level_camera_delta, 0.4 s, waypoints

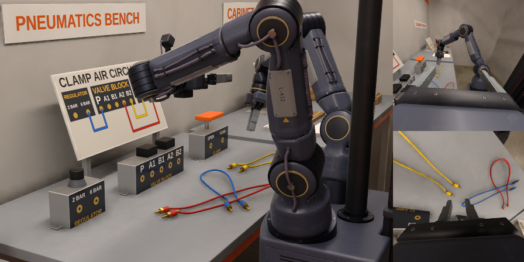R 193 436 1908, -25 93 -28, 10 -26 -96, 31. L 28 186 1374, 61 7 79, 79 -5 -60, 110. Base. Camera 587, 0 23 97, 100 0 0

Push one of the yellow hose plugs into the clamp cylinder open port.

R476538514512450512500 L500500500500500500500 B500500500
